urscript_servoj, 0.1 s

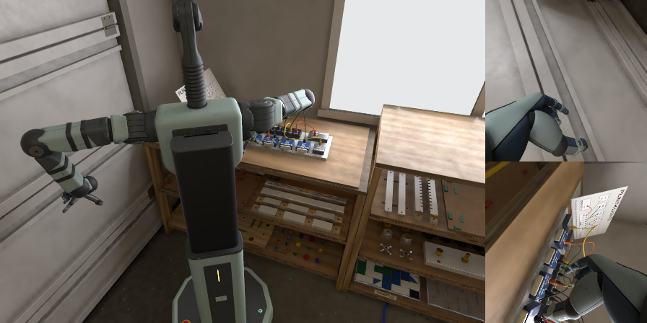R joints 81 55 52 127 -4 86 -120, 444 -278 137, 28 -69 -67, 93 36 2, 44, tips 12 1 105, 12 78 105, 5 37 62, -8 34 55. L joints 53 103 42 118 -51 56 -140, 167 594 96, -24 71 -66, -96 -26 8, 33, tips 12 -8 105, 13 -71 106, 5 -36 62, -8 -33 55. Torso joints 840. Base. Camera -914 3 996, 80 -12 -58, -17 -99 -3
servoj([1.4166, 0.9611, 0.9036, 2.2136, -0.0675, 1.5071, -2.0898]) # right
rq_move(116) # right
set_thumb([0.012, 0.001, 0.105]) # right
set_index([0.012, 0.078, 0.105]) # right
set_middle([0.005, 0.037, 0.062]) # right
set_ring([-0.008, 0.034, 0.055]) # right
servoj([0.9221, 1.7907, 0.7395, 2.0647, -0.8948, 0.9729, -2.4472]) # left
rq_move(151) # left
set_thumb([0.012, -0.008, 0.105]) # left
set_index([0.013, -0.071, 0.106]) # left
set_middle([0.005, -0.036, 0.062]) # left
set_ring([-0.008, -0.033, 0.055]) # left
set_torso([0.840])
set_base([0.000, 0.000, 0.0000])

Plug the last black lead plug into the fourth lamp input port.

servoj([1.5447, 0.9915, 0.7356, 2.2673, -0.0524, 1.5140, -1.9904]) # right
rq_move(73) # right
set_thumb([0.012, -0.010, 0.104]) # right
set_index([0.012, 0.089, 0.104]) # right
servoj([0.9231, 1.7937, 0.7416, 2.0661, -0.8903, 0.9723, -2.4466]) # left
rq_move(103) # left
set_thumb([0.012, 0.004, 0.105]) # left
set_index([0.013, -0.082, 0.106]) # left
set_ring([-0.008, -0.034, 0.055]) # left
set_base([0.000, 0.000, 0.0001])
